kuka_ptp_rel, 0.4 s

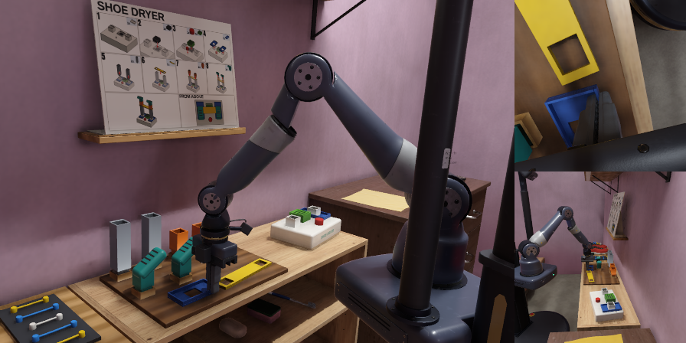R joints -57 56 85 0 40 123, 318 402 749, 0 0 -100, -91 -41 0, 2. Torso joints 465. Base. Camera -557 690 1227, 89 -40 -20, -40 -92 5

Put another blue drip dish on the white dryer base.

PTP_REL {A1 0.40, A2 -3.81, A3 1.38, A4 0.04, A5 1.97, A6 1.56}
GRIP(0.0)
